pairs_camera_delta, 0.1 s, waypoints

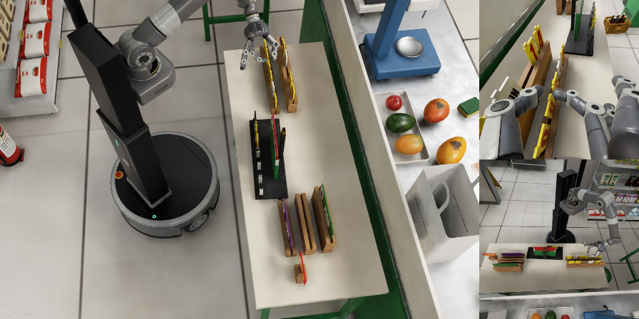R 112 -450 2161, 28 95 16, -96 29 -2, 16, tips 0 -41 176, 30 103 172, 0 -2 169, -30 103 172. Base. Camera 1798, -1 -49 -87

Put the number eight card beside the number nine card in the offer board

position x=+1 y=-6 z=+14 rotation rx=-0.1 ry=-0.1 rz=+0.0 grip=-1 thumb thumb_x=+0 thumb_y=-1 thumb_z=+0 index index_x=+0 index_y=+0 index_z=+0 middle middle_x=+0 middle_y=+0 middle_z=+0 ring ring_x=+0 ring_y=+0 ring_z=+0 | base forward=+0 left=+0 turn_left=+0.0
